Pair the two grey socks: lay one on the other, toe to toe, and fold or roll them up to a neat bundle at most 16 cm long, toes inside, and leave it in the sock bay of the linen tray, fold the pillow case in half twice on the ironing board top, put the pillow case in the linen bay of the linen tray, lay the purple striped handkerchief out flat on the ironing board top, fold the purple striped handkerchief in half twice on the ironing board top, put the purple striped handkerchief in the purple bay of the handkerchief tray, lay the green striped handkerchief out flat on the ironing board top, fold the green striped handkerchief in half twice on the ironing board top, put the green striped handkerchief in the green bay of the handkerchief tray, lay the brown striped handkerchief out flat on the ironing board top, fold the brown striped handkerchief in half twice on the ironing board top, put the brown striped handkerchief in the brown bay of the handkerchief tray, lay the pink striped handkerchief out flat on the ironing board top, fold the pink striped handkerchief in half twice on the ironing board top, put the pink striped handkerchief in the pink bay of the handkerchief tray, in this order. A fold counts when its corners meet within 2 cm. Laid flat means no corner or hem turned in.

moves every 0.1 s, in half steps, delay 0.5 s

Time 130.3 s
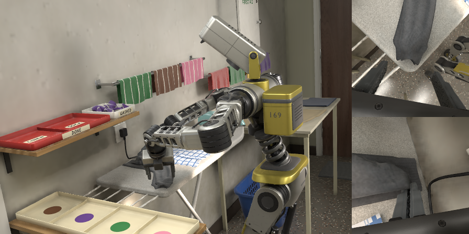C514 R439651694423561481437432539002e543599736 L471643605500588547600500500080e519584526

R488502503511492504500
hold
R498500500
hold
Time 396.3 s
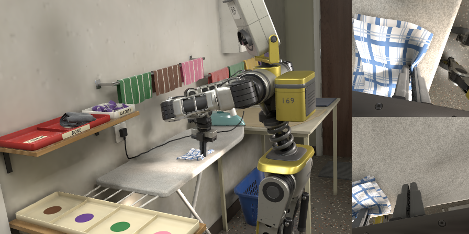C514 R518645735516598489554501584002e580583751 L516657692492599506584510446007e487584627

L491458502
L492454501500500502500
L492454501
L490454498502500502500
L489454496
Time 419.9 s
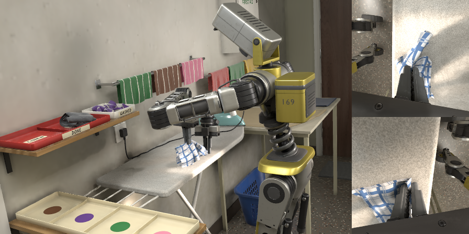C514 R521657698492598481593501464006e584595749 L499633667500600500424500565002e478582599

hold
R500494503 L501492502
R502480503 L504484502
R505462503500500500495 L510478503
R508450504 L515476503
R511450507502504499500 L515476506500502500500
R513452513503508498500 L512480506500504500500
R517452518505508496500 L512484506500504500500
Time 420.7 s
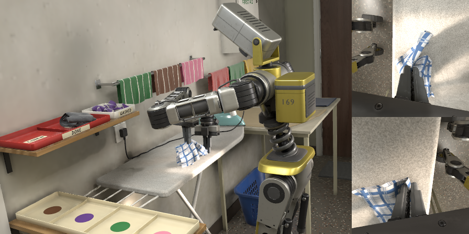C514 R521655698492598481593501464004e585594750 L500631668500600500424500565002e477582599

R521454519506508498500 L512484506500504500500
R523456523503510498500 L513484507500504500500
R524458524503510498500 L513486507500504500500
R526462523505508496500 L512490508500504500500
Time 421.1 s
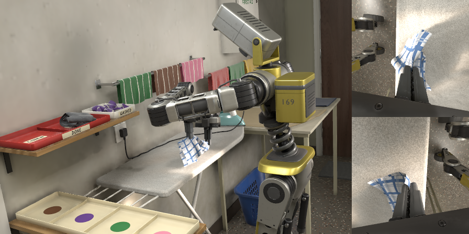C514 R524644700492598482592501461002e586589752 L503626669500600500425500566002e477580601

R527464524505508496500 L511490507500504500500
R526462526505510496500 L512490508
R524462527505510496500 L512490508
R519472523503508498500 L509490505
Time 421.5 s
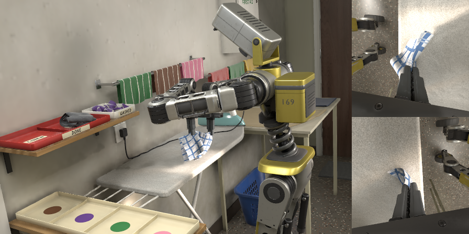C514 R529634705493599486589500455002e591584755 L506623670500600500427500569002e478578604

R511482517502506499500 L508494504
R505492509 L504498502
R502498503
hold
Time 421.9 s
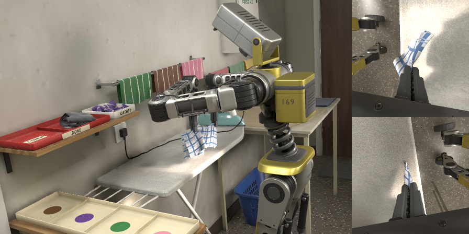C514 R534625710494599490586500449002e596579757 L508620672500600500429500570002e478577607

L500500500
hold
hold
hold
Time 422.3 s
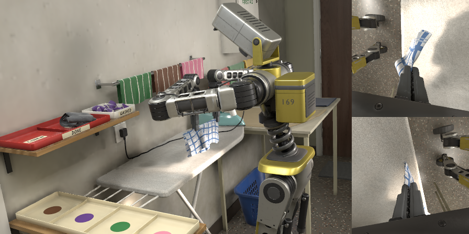C514 R536623713495599491585500447002e598578758 L509619672500600500429500570002e478577608

hold
hold
hold
hold
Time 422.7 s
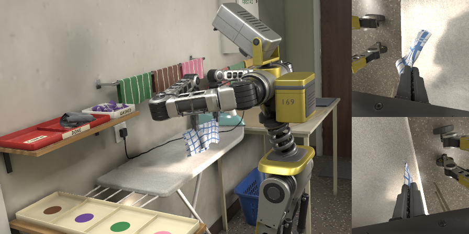C514 R536623713494599491585500447002e598578758 L509619672500600500429500570002e478577608

hold
hold
hold
hold
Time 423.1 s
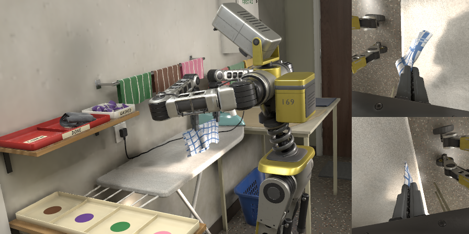C514 R536623713494599491585500447002e598578758 L509619672500600500429500570002e478577608

hold
hold
R495508504499500498500 L497510502496498501500
R492520509499500496500 L491522505490498500500
R489530512498502494500 L485532510487496500500
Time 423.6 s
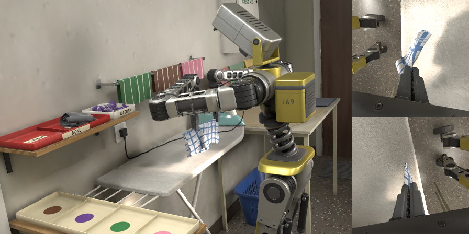C514 R536623713495599491585500447002e598578758 L509619672500600500429500570002e478577608

R484536512496502495500e490508497 L481538515486496501500
R480536513495500494500 L480542516489496499500
R477534516495500494500 L477540516493494495500e507510512
R477532516496500495500 L476538514496494495500
R477532519498500494500 L476536514496496495500
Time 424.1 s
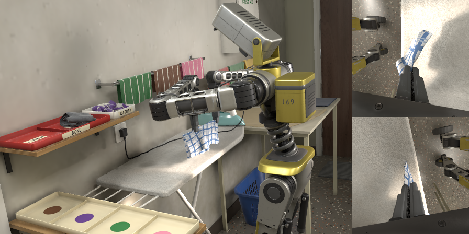C514 R535626714497599491585498447002e597580757 L508623673500600495428503569002e479578611

R475534520498500494500 L475536517496496495500
R474534518496500495500 L474532518496494495500
R474532516495502494500 L475532517496494495500
R476530514495502494500 L474534516496494495500
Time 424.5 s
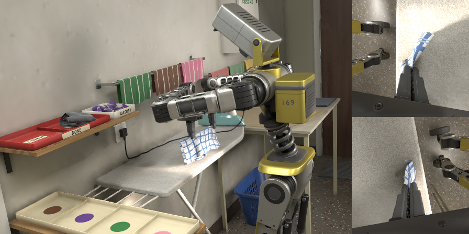C514 R530634717502599487584492447002e594581756 L503631677502599487425510566002e481581615

R477530513498500494500 L474534516496494495500
R477530513497500492500 L472534517495494494500
R477530513495500494500 L472534520495494494500
R477530516495500494500 L472532520495492494500
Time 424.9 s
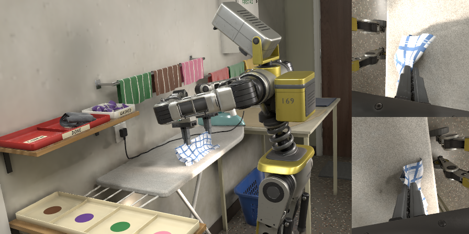C514 R525641721506599484584486447002e588584754 L497639680507599484423515562002e483584618

R477528519497500492500 L472530520496492495500
R475524517497500492500 L474528518495494497500
R480518513 L477522516496494498500
R486512508499500498500 L482514509499496498500
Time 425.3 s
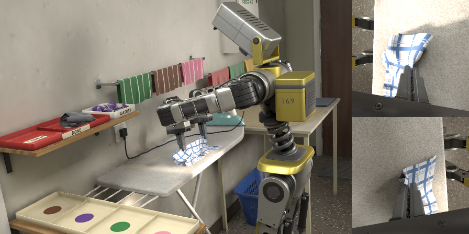C514 R519648724512597481583480447002e582588751 L491647684512597481421521558002e486587624

R492506503499500498500 L490506503
hold
hold
hold
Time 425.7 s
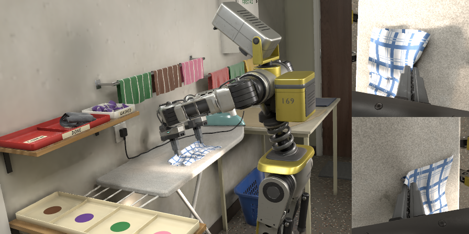C514 R514654728517596477581474448002e575590747 L485654688518596478419527553002e491589632

hold
R498498501507500505514 L498498501499500498515
R497496502512498508517 L497492500500500500516
R497496505516498513500 L497480500507504502500
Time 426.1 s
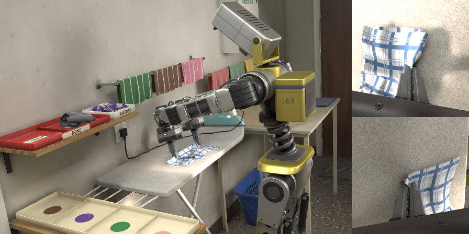C514 R513655729517596477581473448002e574590746 L484655689518596478419527552002e492589633

R497496505517500515507 L496470498515508503518
R497498505516500513500 L496466498518512503500
R497498505513498510500 L498470497518516503519
R495500504508500507500 L499480496514522504500
R495500504505500503503 L499486493508528504500e485488481
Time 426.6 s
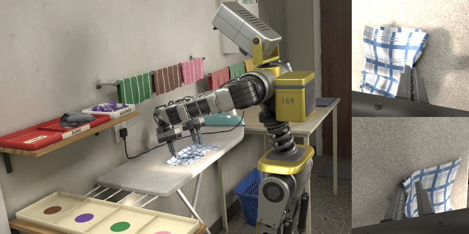C514 R512654729513598483583480448019e576589748 L483654689518596479419527553002e491589631

L500490490505532503500
R498500501501500502500 L501492489505532503500
R498500501502500503500 L503492488507530505505
R498500501504500502503 L504494486507530505503
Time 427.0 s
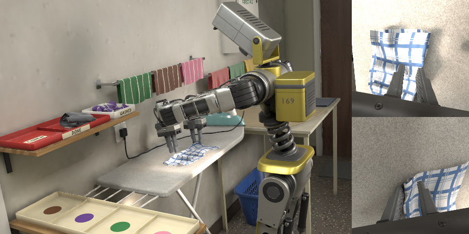C514 R511654730504600494584493447026e579588749 L482647688513599490425516564021e485587622

L506496485505532503500
R500500500503500500500 L508498484505532503500
R501500502504500502500 L509498483507530505500
R500498503502500503500 L509498480505528503500
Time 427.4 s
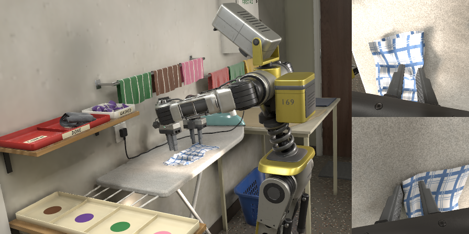C514 R511654731502600496584496446029e579589749 L483645686508599492442511581026e483585618

R498500501 L508498481504522502500
R498502501501500502505 L506500488504516502504
L503500495501508502500
R500500500500500500497
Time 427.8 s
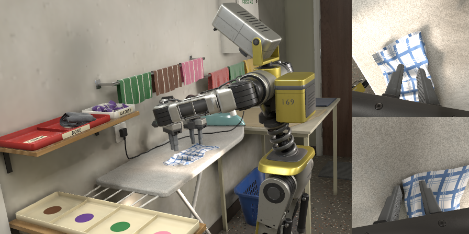C514 R511654731502600499584498446032e579589750 L484644683503600496463505593024e481585612

L500500500500500500497
hold
hold
hold
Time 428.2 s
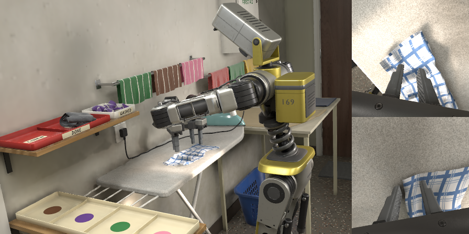C514 R511654731500600500584500446037e580589750 L486643680500600499478501597028e480585608

hold
hold
hold
hold
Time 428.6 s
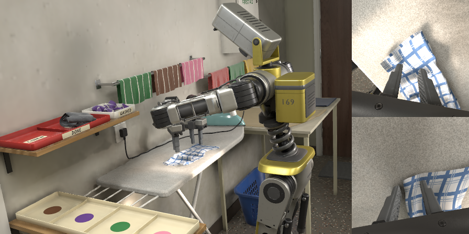C514 R511654731500600500584500446034e580589750 L486643679500600499478501598028e480585608

L498498501500508500500
L495498504500518500506e499490506
L494502505500526500500
R500502497 L492506506500532500500
R500502497502500499500 L489510506500534500500
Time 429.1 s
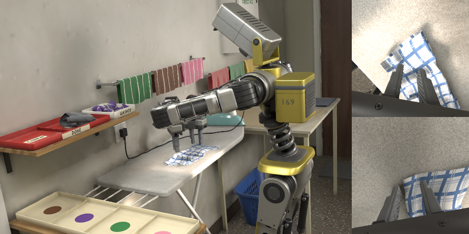C514 R511654731500600500584500446034e580589750 L486643679500600499478501598025e480585608

L489510506500534500505
R500500503 L489510506500536500500
L489512506500536500503
L488514507502534499500
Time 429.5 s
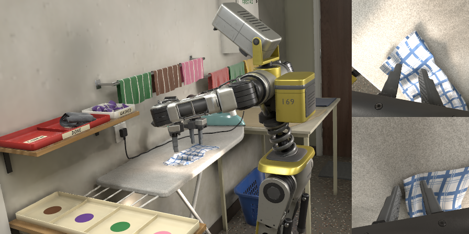C514 R511654731500600500584500446034e580589750 L484644680500600499496501600031e480584609

R500502500 L485516507502534499500
R502504499 L485524507500534500500
R502506499 L488532507500532500500
L491532505500524500500
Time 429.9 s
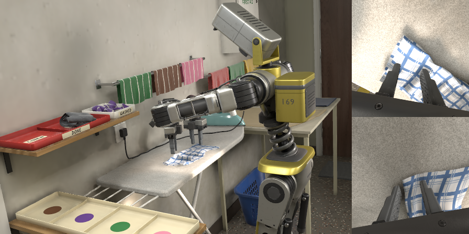C514 R511654731500600500584500446034e579589749 L482646682500600499524501597039e480584610

R500504500 L491526502500514500500
L496514501500506500500
hold
L500500500
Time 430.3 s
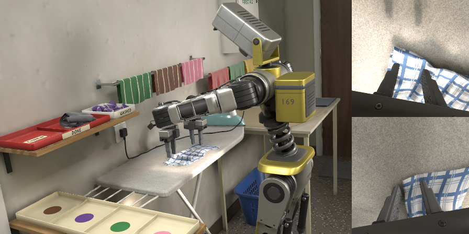C514 R511655731500600500584500446034e579589749 L479652683500600500548500588039e481586612

hold
hold
R500502500
R500504500 L500502500
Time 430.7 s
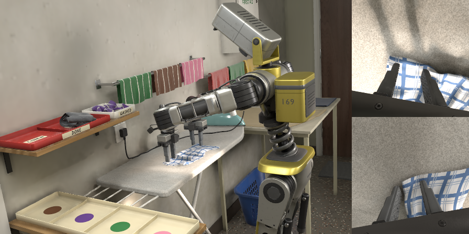C514 R511656731500600500584500446034e579589749 L478655684500600500553500584039e482588613

R500504500 L500504500
R500504500 L500506500
R500504500
R500504500 L500504500
R497504502 L504504499
R494504505 L508504497
R492504506 L506504495
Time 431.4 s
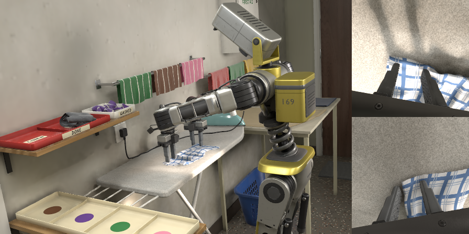C514 R511656731500600500584500446034e579590749 L478656684500600500553500585039e482588613

R492504506 L505504496
R491504505 L505504496
R489504506 L506504495
R491504507 L506506495
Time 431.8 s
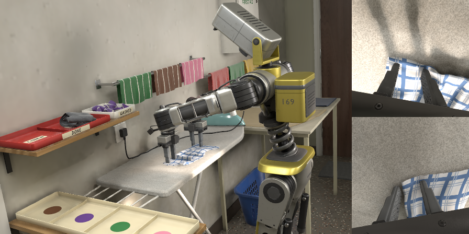C514 R510657731500600500584500446034e579590749 L479657684501600500553500585039e482589613

R491502507 L508504494
R491502507 L509504495
R491504505 L509504495500500500500
hold
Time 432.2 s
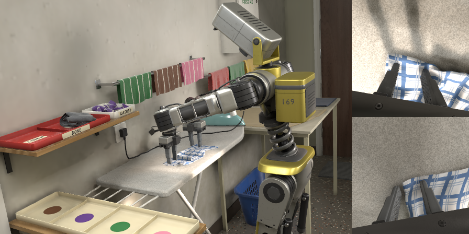C514 R509657732501600500584499446035e577590748 L480657683500600500553500585039e482589612

R497502502
hold
hold
hold
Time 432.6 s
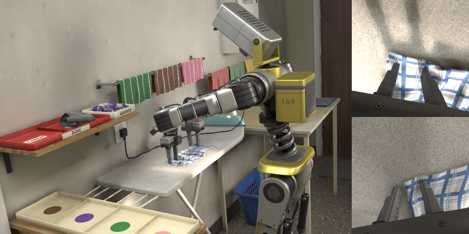C514 R507657734501600500584499446035e576590747 L481657682500600500553500585039e482589611

R500490500 L502496499
R500478500500498503500 L503486498
R498478501500486503500 L502482499
R500486500501474502503 L500486500
R499494498500468500500 L497492502
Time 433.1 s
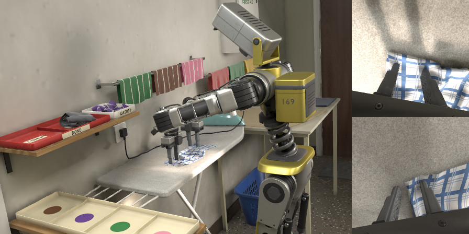C514 R507657734501600500584499446034e576590747 L482657681500600500553500585039e482589610

R500498500500464500496 L497496502
R502498499500464500500 L497496502
R500498497500464500500 L497496502
R499498498502464499500 L495498504
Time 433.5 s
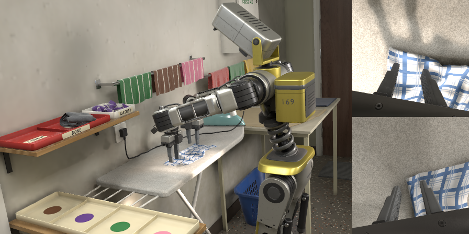C514 R506653734499600500588501453034e577588748 L482654681500600500554500584039e481588610

R499500498502464499500 L495498504
R499498498500464500500 L495498504
R499498496500464500503 L495498504
R499498496500466500500 L494498502
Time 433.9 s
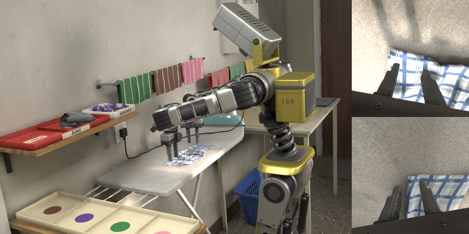C514 R507653734499600500598501478032e577588748 L481653682500600500553500585039e481588610

R499500496500466500497 L492498503
R500500497500464500500 L494500505
R500500497500464500500e500490503 L495500504
R502500499500464500500 L495502504
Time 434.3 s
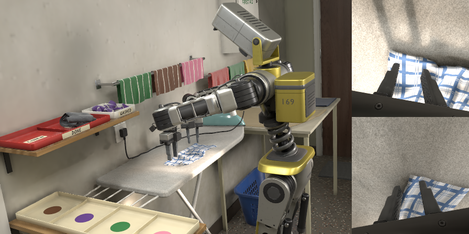C514 R506652733500600501600500506032e576587748 L480653682500600500553500585039e481588611

R502498499500464500500 L495500504
R499500498500466500500 L497500502
R499502498500466500497 L496500501
R498506497500464500500 L496504501
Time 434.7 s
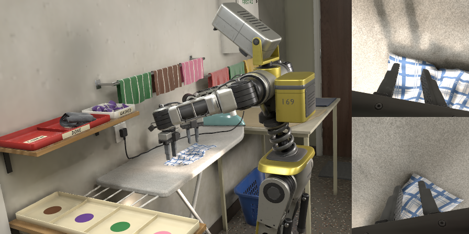C514 R506652732499600500594500533029e576586748 L479653683500600500553500585039e481588612

R496510498500464500500 L497508502
R497512500500464500500 L497512502
R498514501500466500500 L496514501
R498512501500474500500 L496510501
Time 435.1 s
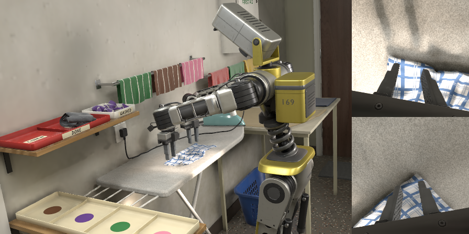C514 R506652732499600500582500557027e576586748 L478653684500600500554500584039e481588612

R498508501500482500503 L498506501
R500504500501490502497
hold
hold
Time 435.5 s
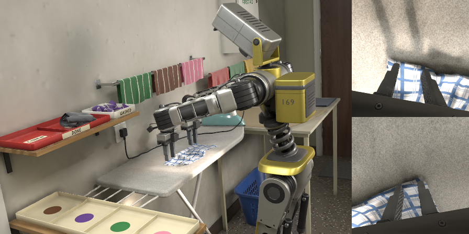C514 R506654732499600500563500578026e575587748 L477655684500600500553500585039e482589613

hold
hold
hold
R500504500 L498504501
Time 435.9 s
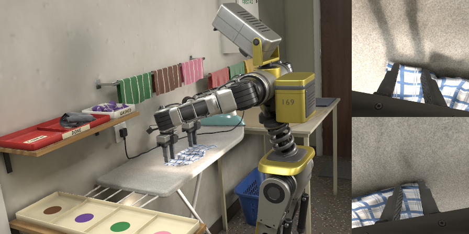C514 R506656732499600501553500585023e575587748 L477656684500600500553500584039e482589613

R500510500499500498504 L498510501
R499514498 L500514500
R499514498500500500497 L500514500
R498512501 L500516500
R498516501 L500518500
R499518498 L500520500500500497500
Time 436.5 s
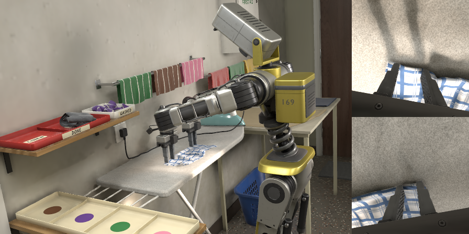C514 R506656732499600501553500585027e575587748 L477657684500600500553500585039e482589614

R500520500
L500522500
hold
R498522501
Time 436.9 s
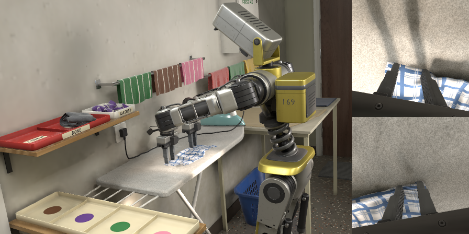C514 R506657732499600501553500585024e574588747 L477657684499600500553500585039e483590614

hold
R496522501 L498522501
hold
L497522502
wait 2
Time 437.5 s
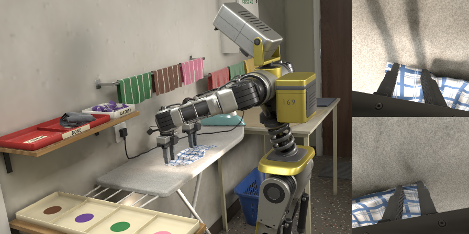C514 R506657732499600501553499585024e574588747 L477657684500600500553500585039e483590614

R496506501497500500504 L498506501
R493490501496500498500 L500492500502500499497
R492472496493498495500 L513470497505500503496
R494458489492496493497 L529454492509498511500
R493464482494496492500 L546460487507496512507
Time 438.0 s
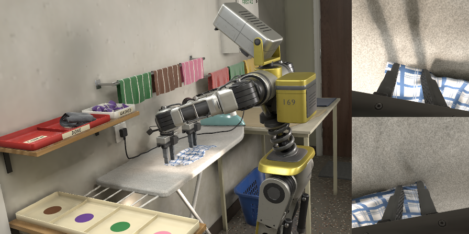C514 R505657732499600501553499585024e574588747 L477657684500600500553500585039e483590615

R489478480494496489503 L556474486506496511505
R487486477494498489500 L558484490506496511500
R486488470494496489500 L559490491506496511500e499494498
R483494462495496491500 L562496501505496509500
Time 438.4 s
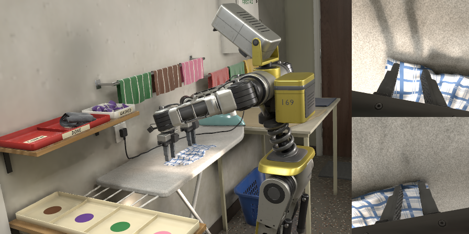C514 R504652731503600497552501585025e572586746 L480652684496600503553499585039e481588610

R478500456495498494500 L564502516505498509497
R475504453496498495500 L563506524504498505507
R473504450498498497505 L558508531504498505500
R473508447498498497500 L554512536
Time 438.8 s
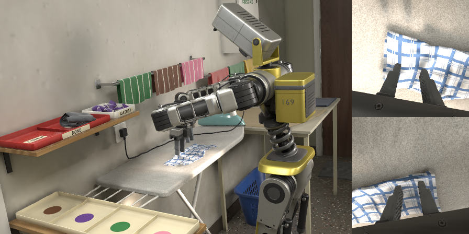C514 R502648726511599493550500587028e566585742 L492647681487599508550500586034e480587608

R475512449499498496497 L550516540502500503500
R479512461 L537516534502498503500
R487510474499500498500 L524512524
R496506488 L512506511501500502500
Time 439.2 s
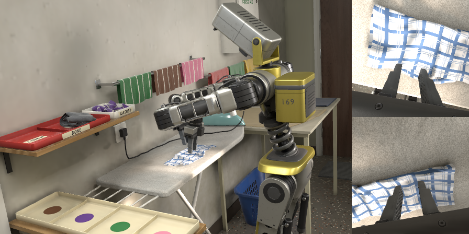C514 R496648715516598490548501588033e558586735 L506648686482598511549499587031e483589616

L502502503
hold
hold
hold
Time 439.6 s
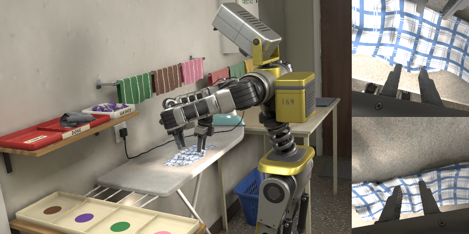C514 R492650706518598490548501588030e552587727 L515651693480597512548499588031e488592625

hold
R500504500 L498504501
R500508500 L497508502
R500512500 L497510502498500501500
R500512500501500502500 L496510501
R502512499 L494510502
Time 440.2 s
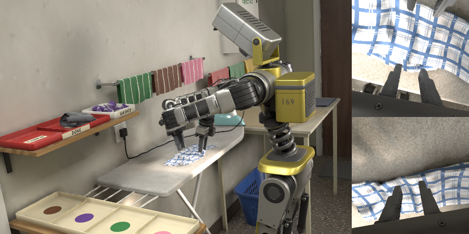C514 R492651706518598489548501588030e552587726 L515651694479597512548499588031e489592626

R500512500 L494510502e500496503
R500512500502500499500e496498495 L498510501
R500512500 L501508502
R498510501 L502510499
